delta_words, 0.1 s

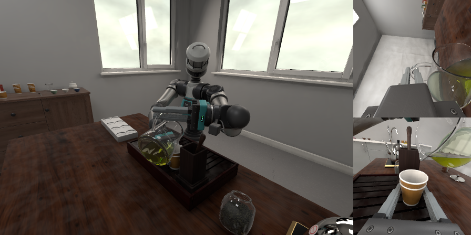R 4 351 523, 43 24 -87, -90 0 -44, 54. L -53 148 450, -100 -2 4, -2 98 18, 10. Camera 438, 1 34 94, 100 -2 0

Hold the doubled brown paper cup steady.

R right 0 close 3 L right 2 up 1 away 4 tipnear 2 cw 1 tipleft 1 close 10
